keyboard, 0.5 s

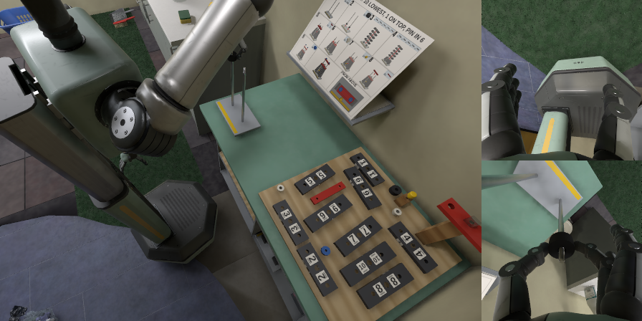R -25 577 837, 4 99 16, -96 0 28, 33, tips 0 -27 145, 23 77 145, 0 24 146, -23 77 145. L -665 1302 717, -5 98 -20, 89 14 44, 126, tips 0 76 145, 23 -74 147, 0 -74 147, -23 -74 147. Base. Camera 1701, 2 86 51, 100 -2 0

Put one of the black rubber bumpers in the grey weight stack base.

R> a1 f47 s1 i19 l6 x19
